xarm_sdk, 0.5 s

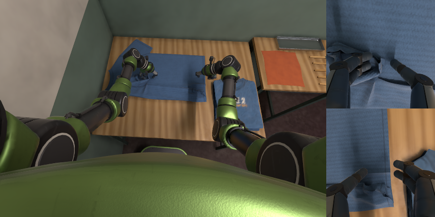R 634 -224 86, 31 1 -95, 1 -100 0, 53, tips 0 -36 145, 12 34 146, -12 34 147. L 643 143 26, 9 0 -100, 2 -100 0, 37, tips 0 28 145, 12 -25 146, -12 -26 146. Base. Camera 90 4 913, 34 3 -94, 7 -100 0
right.set_servo_cartesian([634.2, -224.2, 86.3, -179.9, -17.8, 0.6])
right.set_gripper_position(354)
right.move_thumb(0.0, -35.7, 145.4)
right.move_index(11.5, 33.7, 146.5)
right.move_middle(-11.5, 34.2, 146.6)
left.set_servo_cartesian([642.6, 142.6, 26.1, 179.9, -5.2, 1.2])
left.set_gripper_position(247)
left.move_thumb(0.0, 28.1, 145.4)
left.move_index(11.5, -24.9, 146.5)
left.move_middle(-11.5, -26.4, 146.4)
base.move(0.0, 0.0, 0.0)

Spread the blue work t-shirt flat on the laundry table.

right.set_servo_cartesian([634.0, -224.0, 86.5, -179.9, -17.8, 0.6])
right.move_thumb(0.0, -36.2, 145.3)
right.move_index(11.5, 33.9, 146.5)
right.move_middle(-11.5, 34.8, 146.6)
left.set_servo_cartesian([643.1, 142.3, 35.2, 180.5, -6.2, -1.7])
left.set_gripper_position(241)
left.move_thumb(0.0, 27.9, 145.3)
left.move_index(11.5, -25.8, 146.4)
left.move_middle(-11.5, -26.3, 146.3)
base.move(0.1, 0.0, 0.0)
